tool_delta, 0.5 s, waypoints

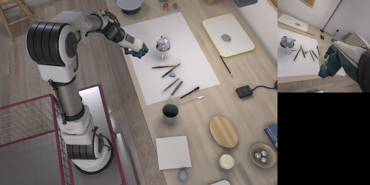R -66 882 704, 3 100 -1, 98 -3 -19, 15, tips 17 25 107, 17 67 108, 6 43 74, -10 40 66. Camera 1153, -5 87 50, 100 6 0

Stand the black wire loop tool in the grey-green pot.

R481595573498499533495t501504500i500497500m500500501r500500499
